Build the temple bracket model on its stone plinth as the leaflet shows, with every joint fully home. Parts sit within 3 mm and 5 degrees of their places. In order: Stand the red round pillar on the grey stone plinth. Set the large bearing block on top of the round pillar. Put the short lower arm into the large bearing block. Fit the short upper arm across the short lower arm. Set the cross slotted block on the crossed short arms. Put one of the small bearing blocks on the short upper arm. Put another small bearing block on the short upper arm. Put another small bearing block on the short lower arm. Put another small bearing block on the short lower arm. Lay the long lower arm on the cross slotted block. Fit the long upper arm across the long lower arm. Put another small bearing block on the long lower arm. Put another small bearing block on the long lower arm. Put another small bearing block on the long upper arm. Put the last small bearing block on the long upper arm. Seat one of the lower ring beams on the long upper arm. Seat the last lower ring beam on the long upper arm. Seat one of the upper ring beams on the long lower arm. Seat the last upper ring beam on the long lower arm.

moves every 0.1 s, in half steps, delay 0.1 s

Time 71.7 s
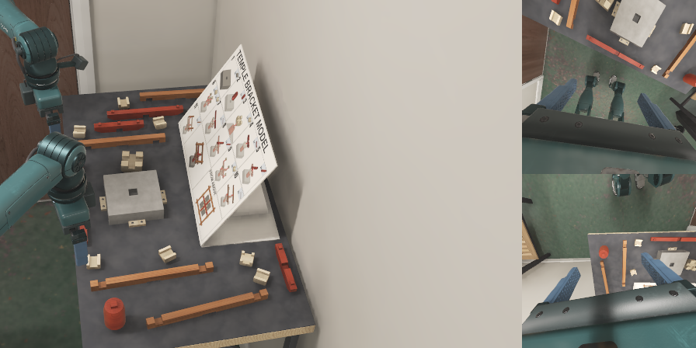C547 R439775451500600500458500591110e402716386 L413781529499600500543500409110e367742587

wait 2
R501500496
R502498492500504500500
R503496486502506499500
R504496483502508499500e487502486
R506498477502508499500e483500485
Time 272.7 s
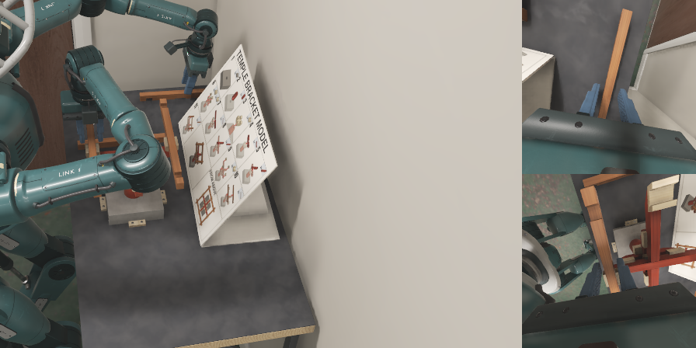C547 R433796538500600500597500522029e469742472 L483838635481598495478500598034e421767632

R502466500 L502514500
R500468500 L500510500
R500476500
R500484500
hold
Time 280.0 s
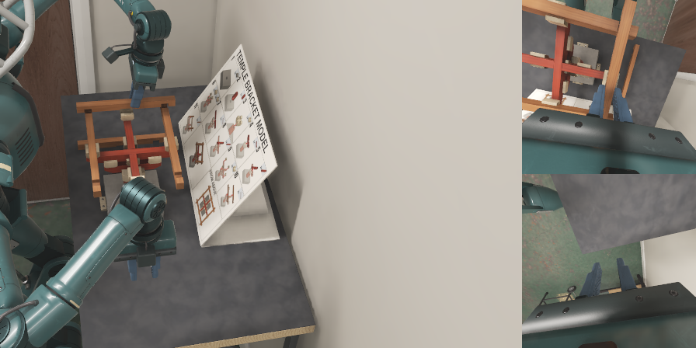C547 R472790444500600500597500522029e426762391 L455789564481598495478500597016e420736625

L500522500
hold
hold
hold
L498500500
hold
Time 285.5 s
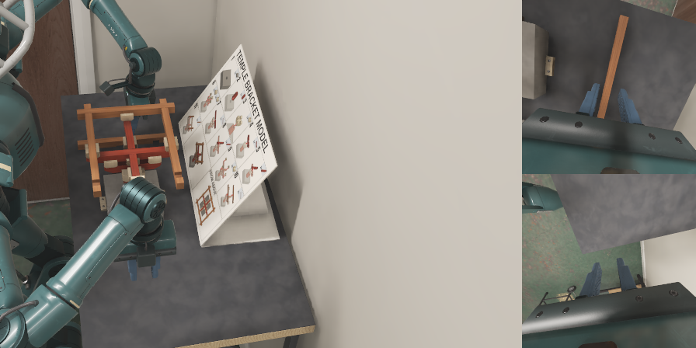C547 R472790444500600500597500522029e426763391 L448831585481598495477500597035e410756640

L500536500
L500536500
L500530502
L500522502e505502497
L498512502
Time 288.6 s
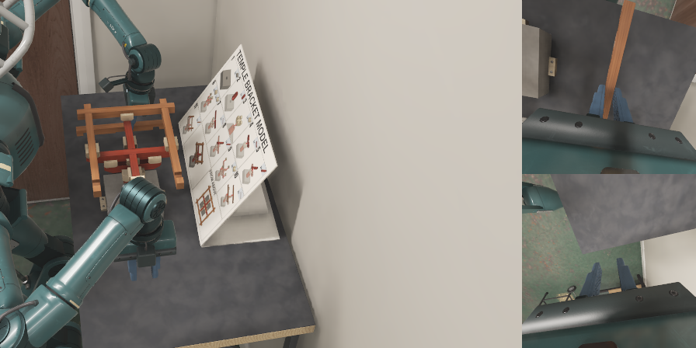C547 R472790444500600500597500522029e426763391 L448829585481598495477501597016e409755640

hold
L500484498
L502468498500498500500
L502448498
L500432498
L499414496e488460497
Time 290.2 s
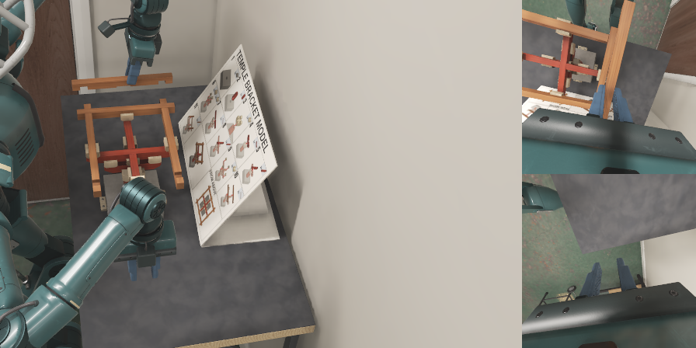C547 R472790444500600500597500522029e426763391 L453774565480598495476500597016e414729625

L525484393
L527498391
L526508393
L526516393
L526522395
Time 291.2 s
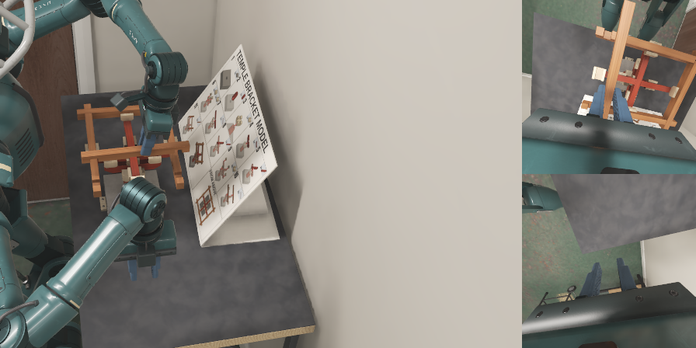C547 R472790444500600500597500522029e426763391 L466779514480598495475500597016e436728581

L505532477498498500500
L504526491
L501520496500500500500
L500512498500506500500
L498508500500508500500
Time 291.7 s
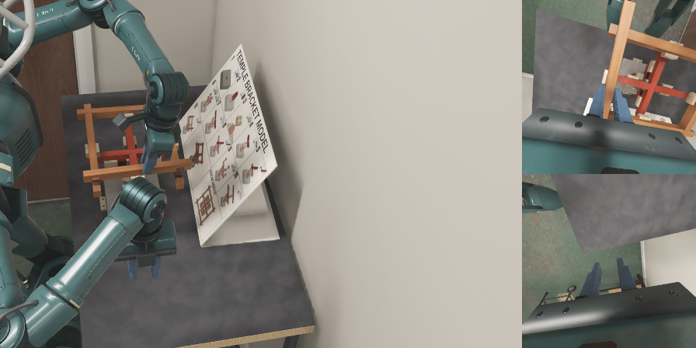C547 R472790444500600500597500522029e426763391 L467786509481598495475500597016e439731576

L500504500500506500500
hold
hold
hold
L500504500
L498510500
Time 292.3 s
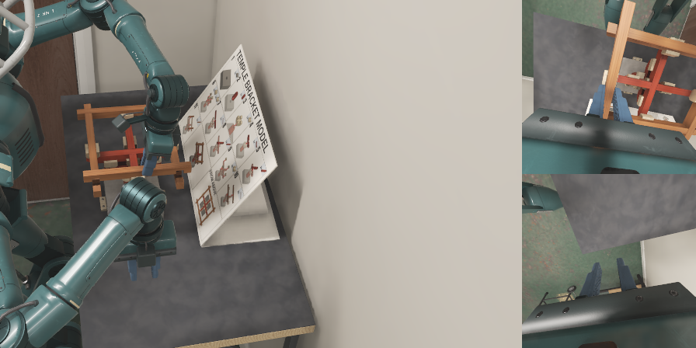C547 R472790444500600500597500522029e426763391 L467787509480598495478500598016e439732575

L498514500
hold
hold
hold
L500502500
L500514500
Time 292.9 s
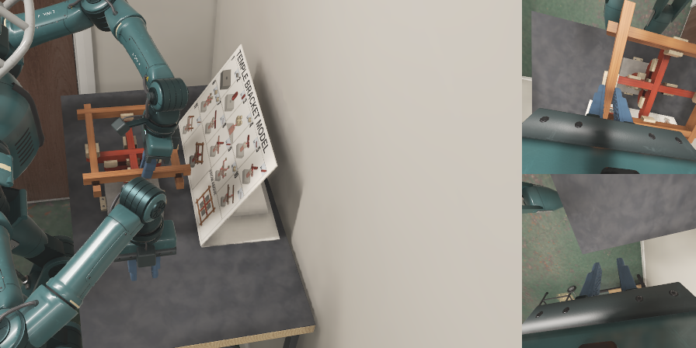C547 R472790444500600500597500522029e426763391 L467789509480598495478500598016e439733576

L500528500
L500526500
hold
hold
L502500500
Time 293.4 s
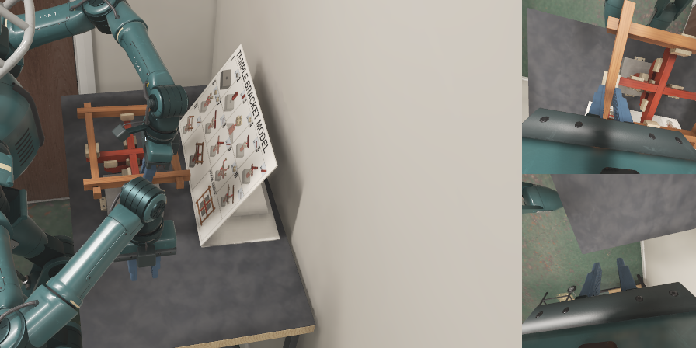C547 R472790444500600500597500522029e426763391 L467793509480598495478500598016e440735576

hold
hold
L498500500
L496500499
hold
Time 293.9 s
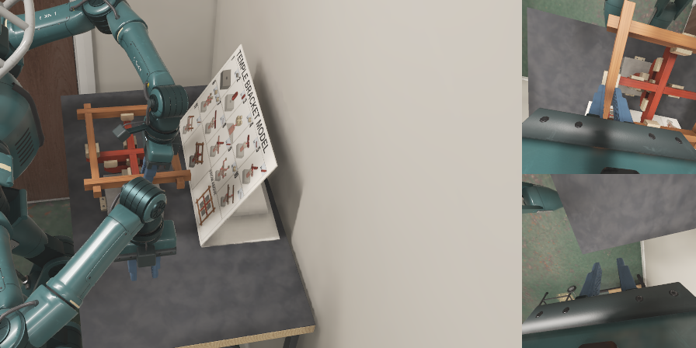C547 R472790444500600500597500522029e426763391 L467793509480598495478500598016e440735576

L502500500
hold
L500500498
L498500500
L500500502
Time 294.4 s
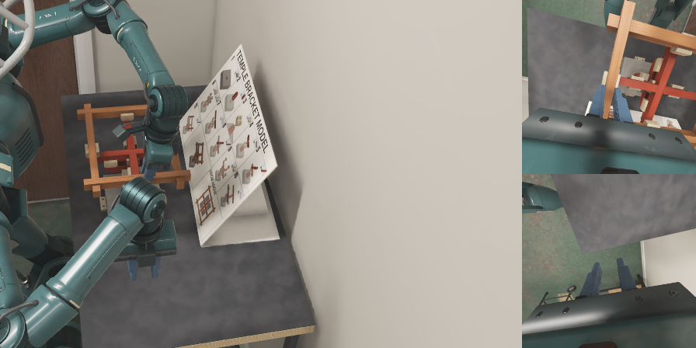C547 R472790444500600500597500522029e426763391 L467793509480598495478500598016e440735576

hold
hold
hold
L500502500
L500508500
L500510500
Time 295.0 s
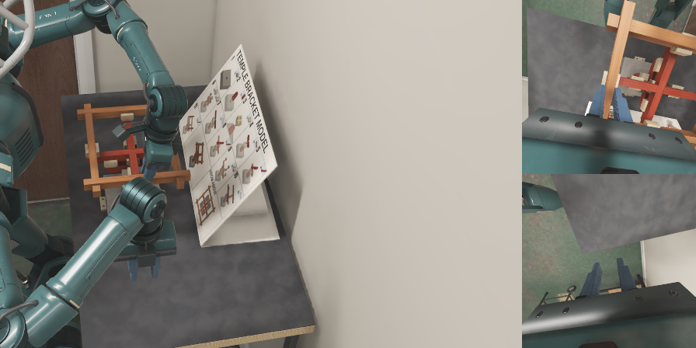C547 R472790444500600500597500522029e426763391 L467793509480598495478500598016e440735576

hold
hold
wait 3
L502500500
hold
hold
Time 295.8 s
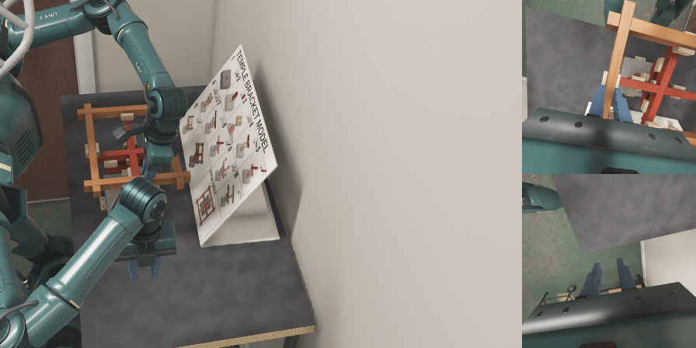C547 R472790444500600500597500522029e426763391 L467794509480598495478500598016e441735576

L500500498500500500515
L500500500500500500513
L500500500
hold
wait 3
L500492498
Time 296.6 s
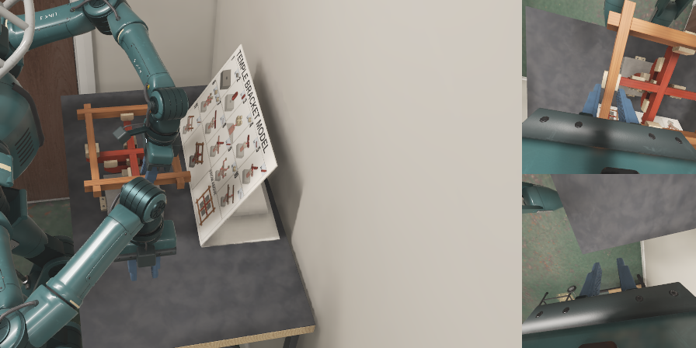C547 R472790444500600500597500522029e426763391 L467794509480598495478500598029e441735576

L500478498
L495468513500500498500
L488466536
L479470565501500496500
L475478584501500494500
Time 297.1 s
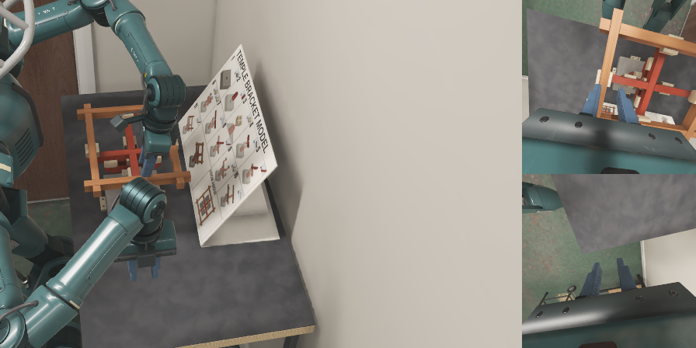C547 R472790444500600500597500522029e426763391 L465788514481598496478500598029e439732579

L469488598501500494500
L464494605501500494500
L463496608501500494500
L463498608501500494500
L465500609503500495500
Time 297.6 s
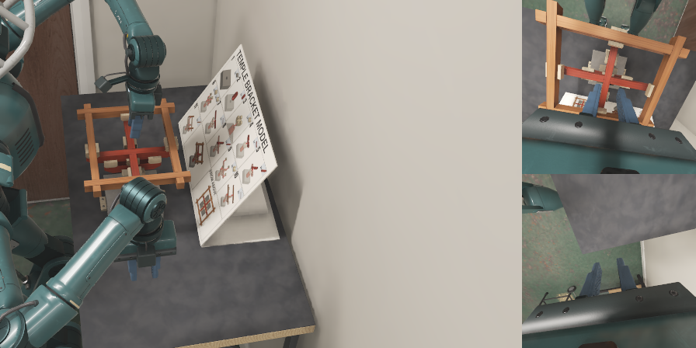C547 R472790444500600500597500522029e426763391 L456785540488599496478501598029e429727604

L465500609503500495500
L465500609503500495500
L467504609501500494500
L466504611501500494500
L465500609503500495500e409528574
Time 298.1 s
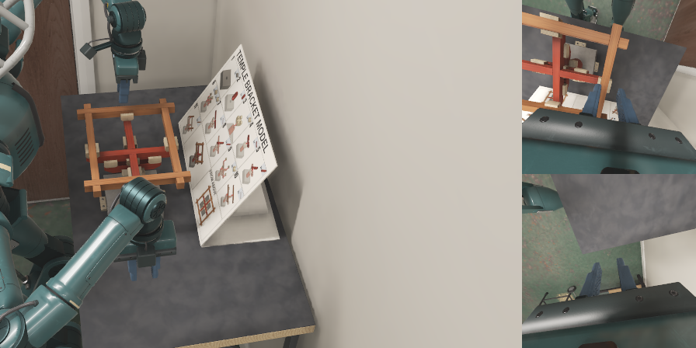C547 R472790444500600500597500522029e426763391 L447786568494600497478501598029e412731629

L461500606503500495500e408530563
L461502600503500495500
L467506589503500495500
L474508576503500497500
L483510556
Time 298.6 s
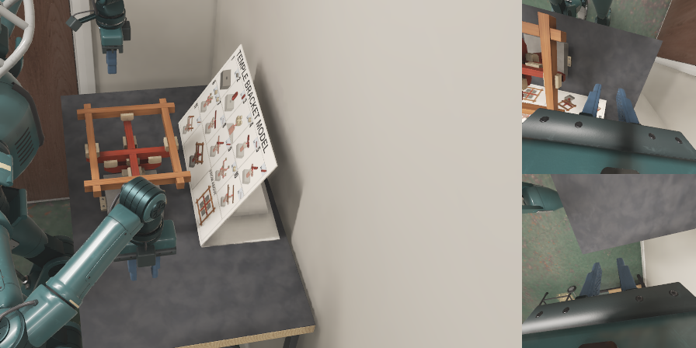C547 R472790444500600500597500522029e426762391 L438786593499600499478501598029e388741645

L492512537500500498500
L497512522
L499510512
L501506504
hold
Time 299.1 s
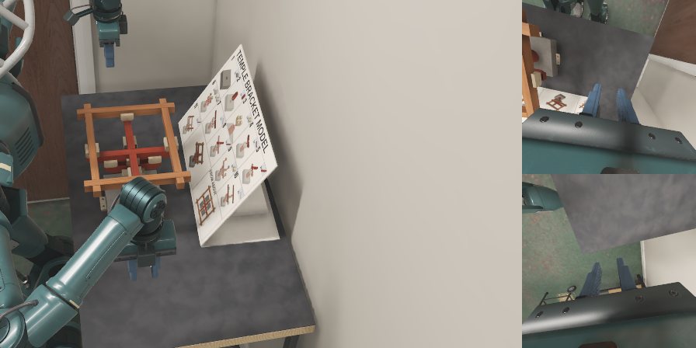C547 R472790444500600500597500522029e426762391 L436789600500600499478501598029e380747649

hold
hold
hold
hold
hold
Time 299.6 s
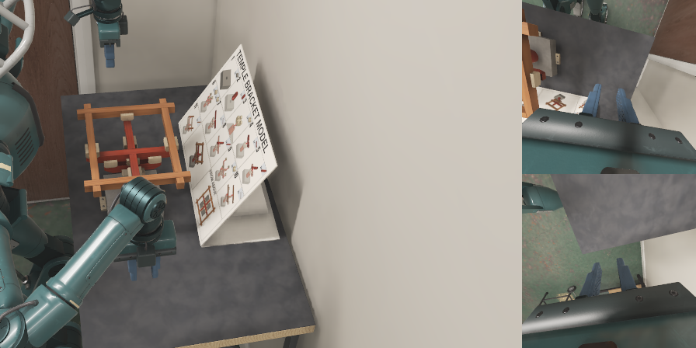C547 R472790444500600500597500522029e426762391 L436789600500600499478501598029e380747649

hold
hold
hold
hold
hold
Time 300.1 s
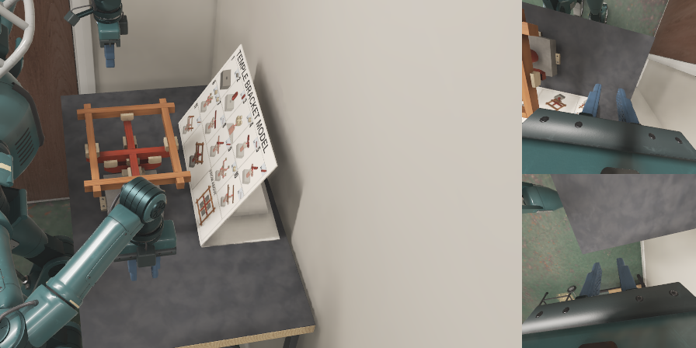C547 R472790444500600500597500522029e426762391 L436789600500600499478501598029e380747649

done
